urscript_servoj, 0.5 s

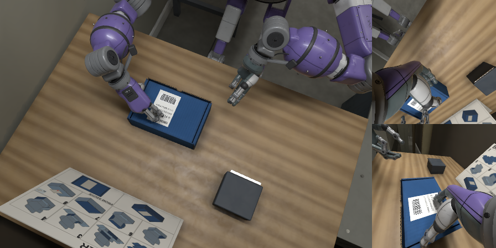R joints 87 36 -34 73 82 -92 -21, 573 -193 902, -31 11 -94, 62 78 -11, 96, tips 15 -12 123, 24 105 125, 6 107 125, -10 40 66. L joints 105 39 -70 131 58 -91 -109, 501 55 976, 89 -27 -35, 36 -2 93, 37, tips 14 -21 124, 23 -73 125, 6 -73 125, -10 -40 66. Torso joints 367. Base. Camera 850 54 1792, -27 -12 -96, -38 92 -1
servoj([1.5260, 0.6245, -0.5905, 1.2823, 1.4251, -1.6113, -0.3751]) # right
rq_move(0) # right
set_thumb([0.015, -0.012, 0.123]) # right
set_index([0.024, 0.105, 0.125]) # right
set_middle([0.006, 0.107, 0.125]) # right
set_ring([-0.010, 0.040, 0.066]) # right
servoj([1.8399, 0.6885, -1.2240, 2.2915, 1.0082, -1.5873, -1.8969]) # left
rq_move(158) # left
set_thumb([0.014, -0.021, 0.124]) # left
set_index([0.023, -0.073, 0.125]) # left
set_middle([0.006, -0.073, 0.125]) # left
set_ring([-0.010, -0.040, 0.066]) # left
set_torso([0.367])
set_base([0.000, 0.000, 0.0000])

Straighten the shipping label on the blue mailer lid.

servoj([1.5287, 0.6220, -0.5948, 1.2781, 1.4211, -1.6150, -0.3732]) # right
rq_move(1) # right
set_index([0.024, 0.106, 0.124]) # right
servoj([1.8386, 0.8519, -1.1610, 2.2818, 1.1046, -1.5105, -2.0581]) # left
rq_move(73) # left
set_thumb([0.015, -0.003, 0.124]) # left
set_index([0.023, -0.091, 0.126]) # left
set_middle([0.006, -0.091, 0.125]) # left
set_ring([-0.010, -0.040, 0.065]) # left
